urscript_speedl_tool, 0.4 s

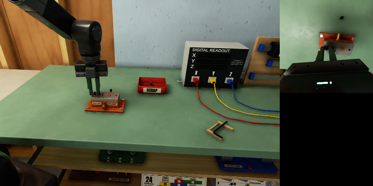R -170 348 624, -1 100 0, 99 1 12, 16. Camera 415, 1 49 87, 100 -2 0

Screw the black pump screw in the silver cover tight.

speedl(in_tool([0.001, 0.001, -0.001, 0.00, 0.00, -0.01]), a=5)
rq_move(224)
